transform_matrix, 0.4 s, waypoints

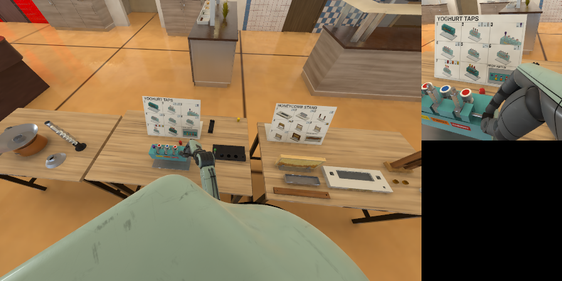R 203 496 160, -44 40 -80, 71 71 -3, 1, tips 20 40 148, 22 69 150, 8 53 80, -14 49 71. Base. Head 53 55. Camera 74 57 902, 34 46 -82, 80 -60 0
matrix: -0.552 0.707 -0.443 0.203 0.581 0.707 0.404 0.496 0.598 -0.034 -0.801 0.160; gripper: 0.001; thumb: 0.020 0.040 0.148; index: 0.022 0.069 0.150; middle: 0.008 0.053 0.080; ring: -0.014 0.049 0.071
base: 0.000 0.000 0.000
head: 0.926 0.960

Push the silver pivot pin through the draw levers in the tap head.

matrix: -0.552 0.706 -0.444 0.187 0.581 0.707 0.404 0.511 0.599 -0.035 -0.800 0.160; gripper: 0.000; thumb: 0.020 0.052 0.145; index: 0.024 0.057 0.146; middle: 0.008 0.054 0.077; ring: -0.014 0.051 0.067
base: 0.000 0.000 0.001
head: 0.924 0.960
